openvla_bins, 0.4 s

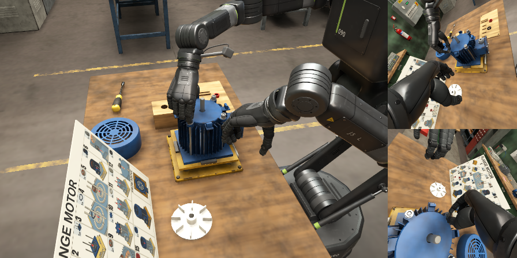R -12 -31 823, 1 77 63, -24 62 -75, 0, tips 15 35 124, 16 56 125, 6 44 73, -9 40 65, -21 39 58. L 130 32 679, 1 77 64, 72 43 -54, 59, tips 15 -10 125, 21 -84 126, 4 -84 125, -13 -85 122, -28 -87 109. Base. Camera 702, -1 -77 -64

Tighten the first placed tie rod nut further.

128 128 128 127 125 126 1 128 129 128 128 127 128 128 128 126 127 128 126 128 128 126 128 128 128 128 128 128 158 128 128 128 128 128 128 128 128 128 128 128 128 128 128 128 128 128 128
